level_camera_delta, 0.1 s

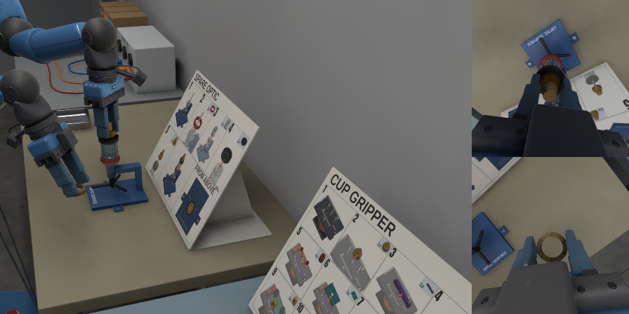R -322 568 1066, 42 91 -6, -15 0 -99, 45. L -292 524 1258, 0 100 0, 36 0 93, 31. Base. Camera 702, 1 42 91, 100 -2 0

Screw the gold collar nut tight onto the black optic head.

R500500500500500500490 L499503500500505500511
